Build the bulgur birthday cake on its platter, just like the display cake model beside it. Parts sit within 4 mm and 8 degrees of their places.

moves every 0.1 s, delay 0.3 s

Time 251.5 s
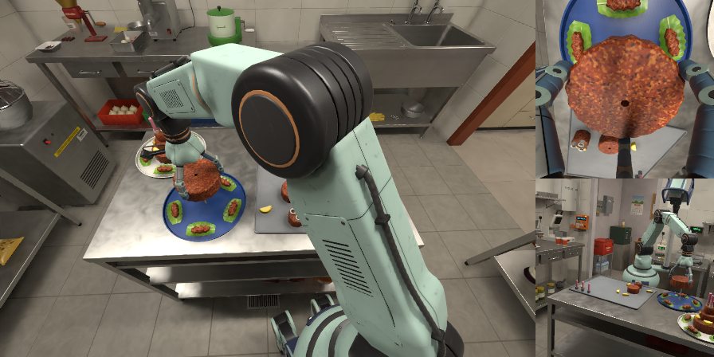C551 R443622352501600500524500597128t500429648i563536647m437536647e504530297 E480552

hold
hold
R500500499
R499502499
R500503500
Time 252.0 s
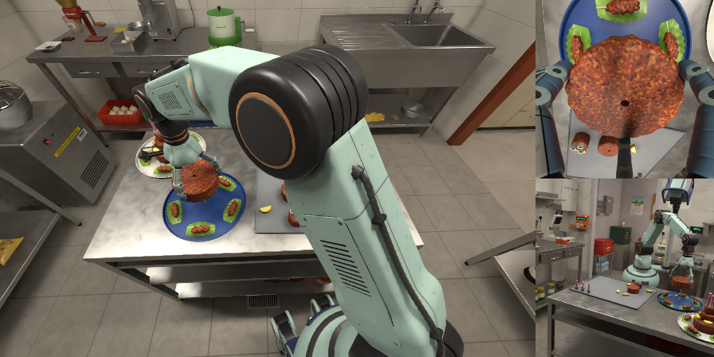C551 R443622352500600500524500597128t500429648i563536647m437536647e504530297 E480552

R500503500
R501503500
R500502500
R500502500
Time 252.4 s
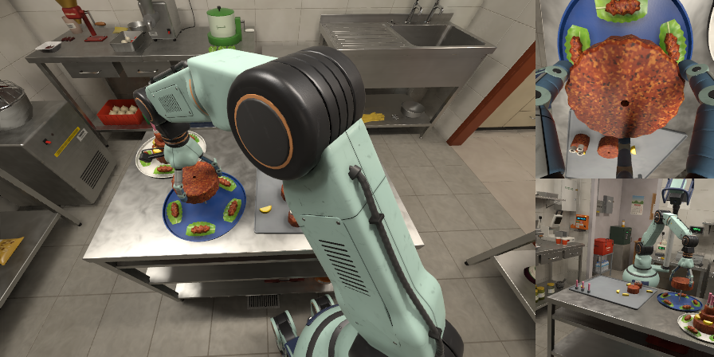C551 R443624351500600500524500597128t500429648i563536647m437536647e503531297 E480552

R500502500
R500502500
R500502500
hold
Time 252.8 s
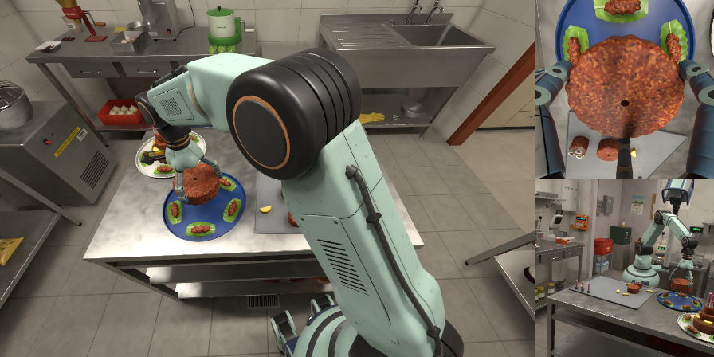C551 R443626352500600500524500597128t500429648i563536647m437536647e503531297 E480552

Ri465484501m536484501
hold
hold
R501508500
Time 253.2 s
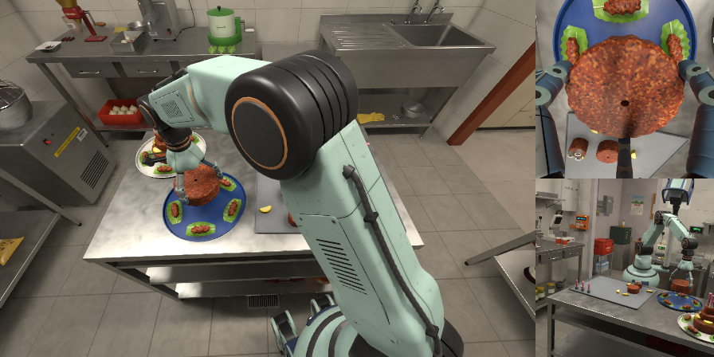C551 R443627352500600500524500597128t500429648i563536647m437536647e503532298 E480552

R501518500
R500525500
R499527500
R499527499
R500523499
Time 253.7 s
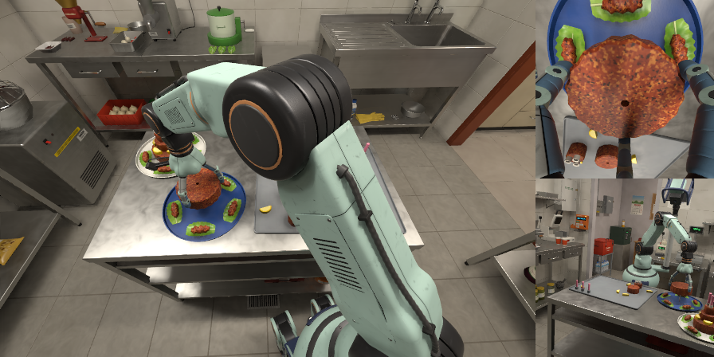C551 R443634352500600500524500597128t500429648i563536647m437536647e501534299 E480552

R501519499
R500514499
R500508499
R501504499
